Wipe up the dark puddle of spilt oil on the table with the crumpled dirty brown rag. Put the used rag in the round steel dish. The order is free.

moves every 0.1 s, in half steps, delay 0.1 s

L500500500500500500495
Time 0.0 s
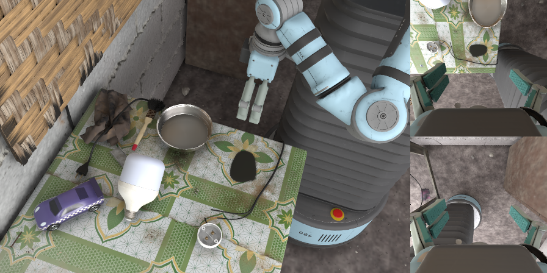C555 R541696540500600500531500595120e598648521 L538670394500600500531500595120e579635355

L487498505503500503500
L465494511508500512486
L435492520512500518500
L409488529512500523490
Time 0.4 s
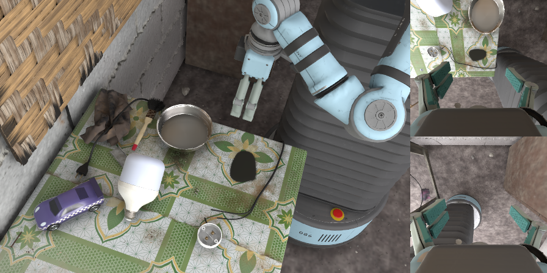C555 R541696539500600500531500595120e598648521 L530669396493600506532497595106e576635358

L399486533509498524500
L392486534507498525489
L394486535503498523500
L392484534498498521489
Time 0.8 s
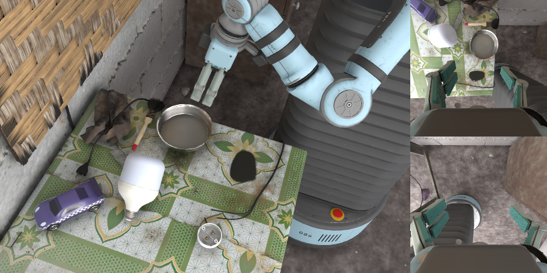C555 R541696539500600500531500595120e598648521 L507666403479597512532496595088e566641373

L394482533496498520500
L394484533496498520489
L394484533496498520500
L394482533496498520494
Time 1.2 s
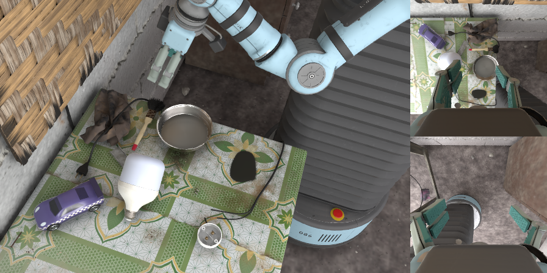C555 R541696539500600500531500595120e598648521 L484663410469595510531501595070e553638392

L412484528497498518500
L432488521496498515500
L458490512
L482494506
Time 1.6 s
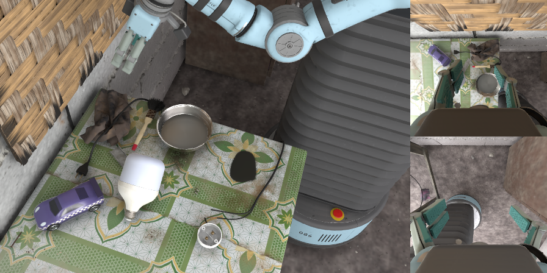C555 R541696540500600500531500595120e598648521 L470661414462592508531505595066e547632400

hold
hold
L500500500
R500506500e500508500 L500506500e503510499
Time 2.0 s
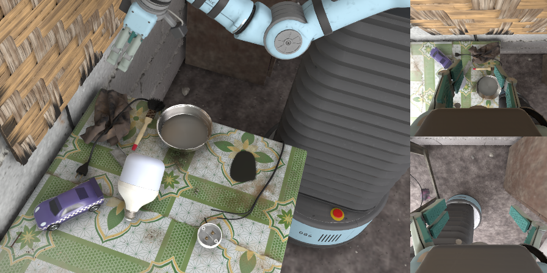C555 R541696539500600500531500595120e598648521 L469661415460592507530506595066e546631401

R500518500e500518500 L500518500e501520498
R500530500e500532500 L500530500e500532500
R500538500e500540500 L500538500e500540500
R500546500e502544501 L500546500e503546499
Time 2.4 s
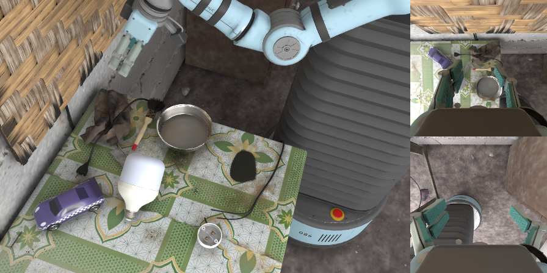C555 R541703539500600500531500595120e598654521 L469667415460591507530506595066e546637401

R500552500e502544501 L500552500e503546499
R500550500e502542501 L500550500e503546499
R500542500e500542500 L500542500e503542499
R502540501e500542500 L500540500e500542500
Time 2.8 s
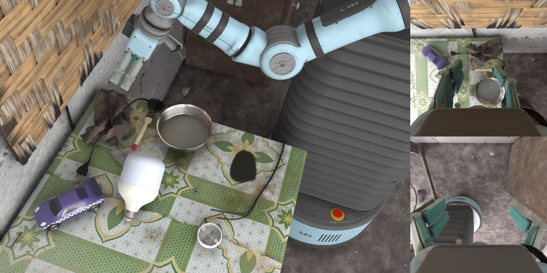C555 R541713539500600500531500595120e598663521 L469678415460591507530506595066e547647401

R502540501e500542500 L500540500e500542500
R500538500e500540500 L500536500e500540500
R500538500e500540500 L500538500e500540500
R500540500e500542500 L500540500e500542500
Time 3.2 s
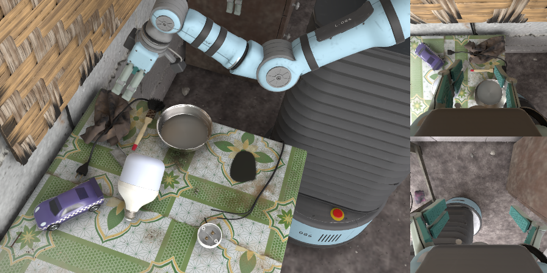C555 R541722540500600500531500595120e598673521 L468687415460591507530506595066e547656401

R500542500e500542500 L500542500e500544500
R500542500e500542500 L502540501e500544500
R500540500e500542500 L502540501e500542500
R500540500e500542500 L500540500e500542500
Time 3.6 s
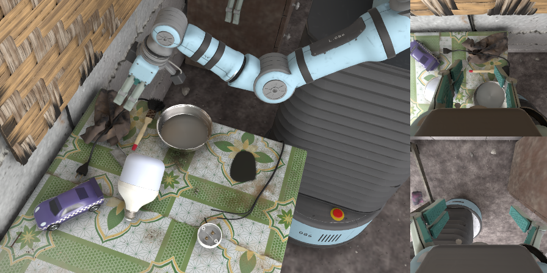C555 R541730540500600500531500595120e598680521 L469695415460591507530506595066e547663401

R500544500e500544500 L500544500e500544500
R500540500e500544500 L500540500e500542500
R500530500e500542500 L500532500e498538499
R500520500e500530500 L500520500e498528499
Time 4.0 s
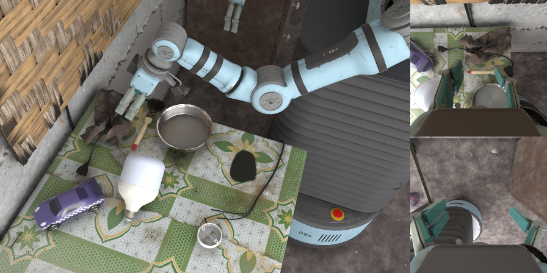C555 R541739540500600500531500595120e598689521 L469704415460591507530506595066e547672401

hold
R500502500
hold
hold
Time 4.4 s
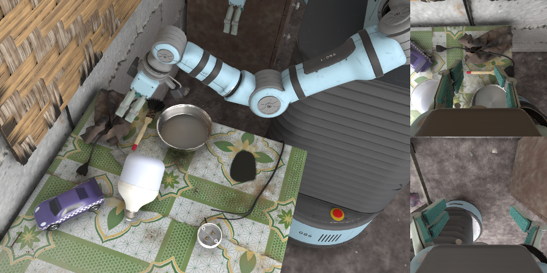C555 R541741540500600500531500595120e598693521 L468705415460591507530506595066e546676401

hold
L494538504
L488572508
L485582509
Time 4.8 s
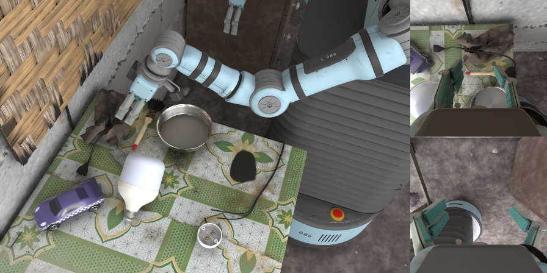C555 R541741540500600500531500595120e598693521 L467711415461592507530506595066e546676402

L483576508
L482566506
L481554505
L488532503
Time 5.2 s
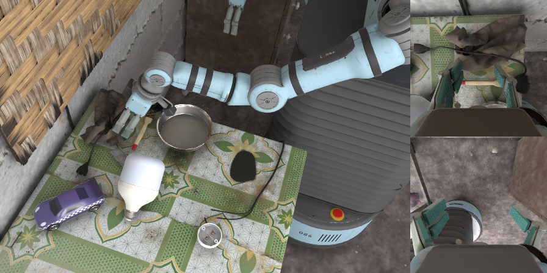C555 R541741540500600500531500595120e598693521 L463728417461592507530505595066e545674406

hold
hold
hold
hold
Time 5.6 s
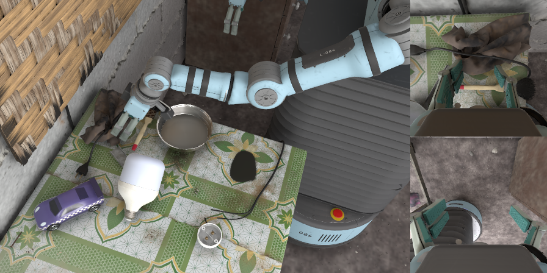C555 R541741540500600500531500595120e598693521 L462729417460592507530506595066e545674406

hold
hold
L497504501
L496510500
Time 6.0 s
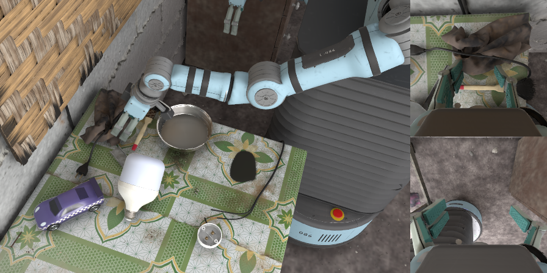C555 R541741540500600500531500595120e598693521 L462730417460592507530506595066e545674406

L495510502
L495508502
L496510500
L496510500
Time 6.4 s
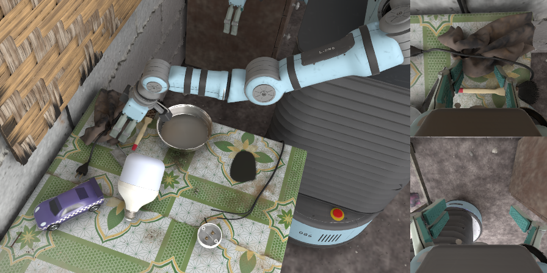C555 R541741540500600500531500595120e598693521 L461732417460592507530506595066e543672407

L496508500
L496510500
L495510502
L502500501
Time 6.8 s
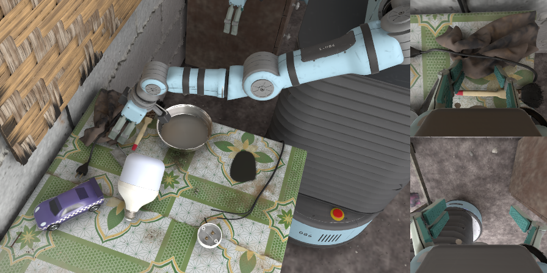C555 R541741540500600500531500595120e598693521 L460733417460591507530506595067e542669408

hold
hold
L500500500500500500497
L499500502500500500490
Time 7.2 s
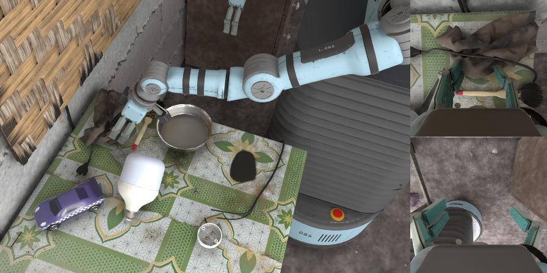C555 R541741540500600500531500595120e598693521 L461733417460592507530506595066e543671408

L499500502502500501490
L501502503502502501490
L502504501502502501490
L501504503503500499490
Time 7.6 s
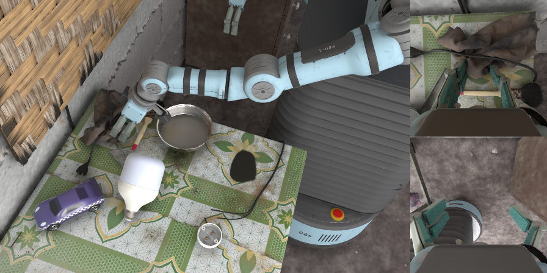C555 R541741539500600500531500595120e598693521 L461732417459591507531506595047e543671408

L501506503501500498490
L500506504501500498490
L502506505503500499490
L502506505503500499490
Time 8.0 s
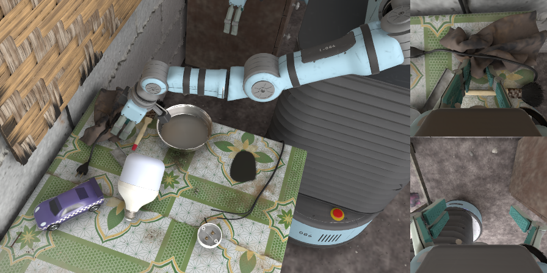C555 R541741539500600500531500595120e598693521 L460732417460591506531507595030e542670408

L502506505503500499490
L502506505503500499490
L500506504502500501490
L500506504502500501493
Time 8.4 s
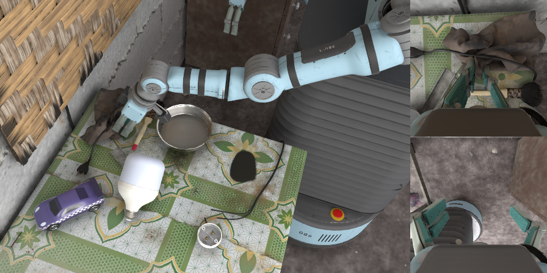C555 R541741540500600500531500595120e598693521 L460732417459591507531507595011e543671408

L501506503503500499495
L501506503
hold
hold
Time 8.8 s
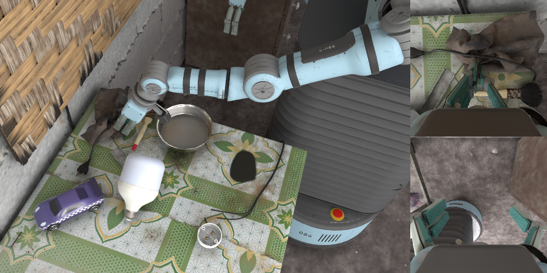C555 R541741540500600500531500595120e598693521 L460732417460591507531506595004e543671408

hold
hold
hold
hold
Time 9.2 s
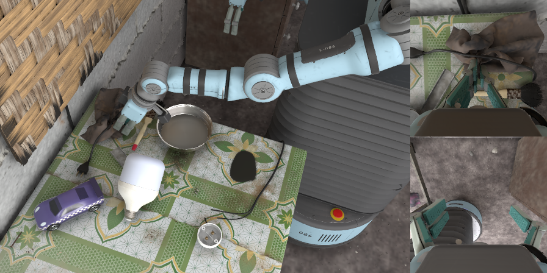C555 R541741540500600500531500595120e598693521 L460732417460591507531506595004e543671408

hold
hold
hold
hold
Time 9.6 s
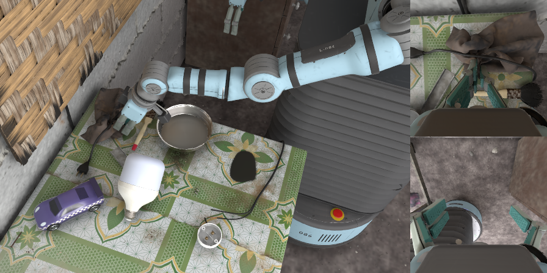C555 R541741540500600500531500595120e598693521 L460732417460591507531506595004e543671408

hold
hold
hold
hold
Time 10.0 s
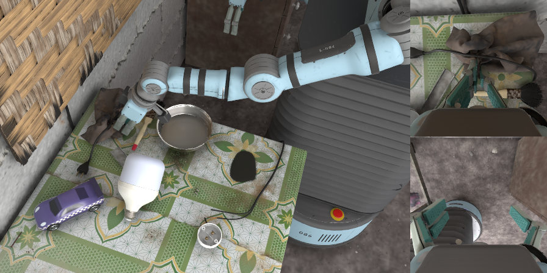C555 R541741540500600500531500595120e598693521 L460732417460591507531506595004e543671408

hold
hold
hold
hold
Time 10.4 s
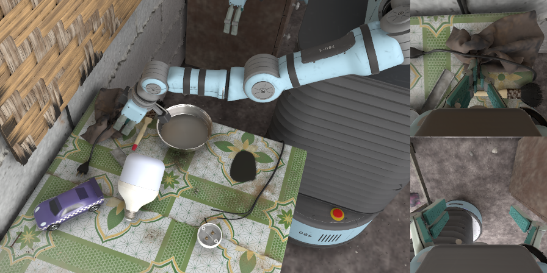C555 R541741540500600500531500595120e598693521 L460732417460591507531506595004e543671408

hold
hold
hold
hold
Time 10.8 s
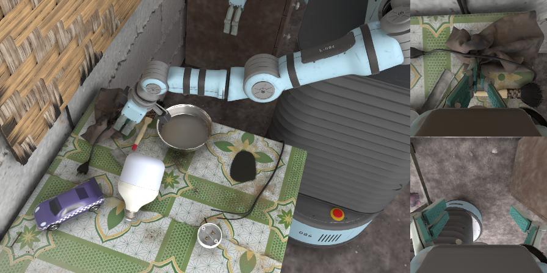C555 R541741540500600500531500595120e598693521 L460732417460591507531506595004e543671408

hold
hold
hold
hold
